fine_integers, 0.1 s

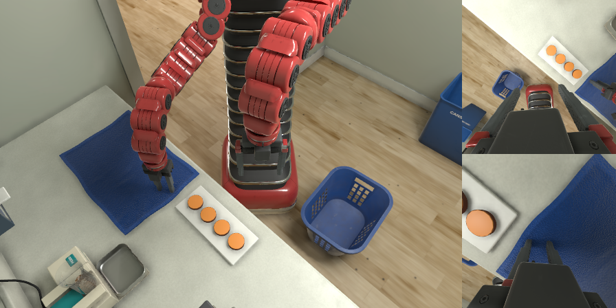R 583 -341 926, 5 -1 -100, -17 -99 0, 30. L 683 -47 1180, 0 0 -100, 0 -100 0, 80. Camera 1107 -83 1846, -58 -4 -81, -1 100 -5
58305,-34095,92576,31224,-2639,756,3005,68346,-4692,118040,-31397,-11,49,8000

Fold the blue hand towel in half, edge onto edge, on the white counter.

58267,-34162,93525,31228,-2615,774,3007,68798,-5142,117717,-31406,263,-316,8000
